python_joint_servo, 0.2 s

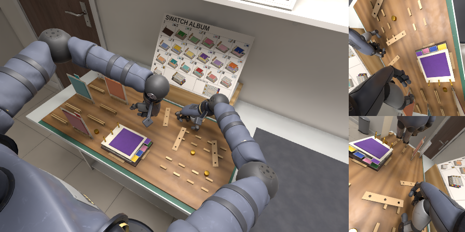R joints 68 23 -79 63 101 -58 -51, 603 -49 56, -5 1 -100, 16 99 1, 30, tips 15 16 107, 16 78 107, 7 43 74, -10 40 66, -21 39 60. L joints 97 16 -104 99 77 -100 14, 480 118 182, -6 85 -52, -48 44 76, 26, tips 15 -27 124, 24 -67 125, 7 -67 126, -10 -40 66, -22 -39 60. Torso joints 705. Base. Camera 92 -241 748, 58 29 -76, 48 -87 3
right.servo_j([1.189, 0.404, -1.376, 1.105, 1.768, -1.020, -0.889])
right.gripper.move(0.030)
right.move_thumb(0.015, 0.016, 0.107)
right.move_index(0.016, 0.078, 0.107)
right.move_middle(0.007, 0.043, 0.074)
right.move_ring(-0.010, 0.040, 0.066)
right.move_little(-0.021, 0.039, 0.060)
left.servo_j([1.690, 0.282, -1.820, 1.729, 1.345, -1.738, 0.248])
left.gripper.move(0.026)
left.move_thumb(0.015, -0.027, 0.124)
left.move_index(0.024, -0.067, 0.125)
left.move_middle(0.007, -0.067, 0.126)
left.move_ring(-0.010, -0.040, 0.066)
left.move_little(-0.022, -0.039, 0.060)
torso.move(0.705)
base.move(0.000, 0.000, 0.000)

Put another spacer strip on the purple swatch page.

right.servo_j([1.195, 0.256, -1.381, 0.986, 1.746, -1.016, -1.083])
right.move_little(-0.021, 0.039, 0.059)
left.servo_j([1.743, 0.428, -1.800, 1.755, 1.314, -1.667, 0.318])
left.move_middle(0.007, -0.068, 0.125)
left.move_little(-0.021, -0.039, 0.060)
